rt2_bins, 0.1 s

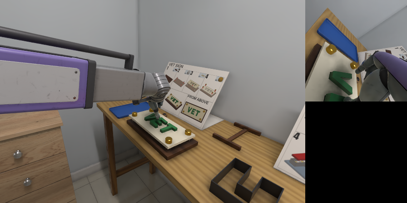R 727 199 87, 31 9 -95, 39 89 21, 34, tips 14 12 121, 16 84 123, 6 36 87, -8 31 78, -18 32 70. Base. Camera 306 -305 391, 59 73 -36, 78 -62 2

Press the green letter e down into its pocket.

0 128 128 128 128 128 128 158 129 128 128 128 128 128 128 128 128 128 128 128 128 128 128 128 128 128
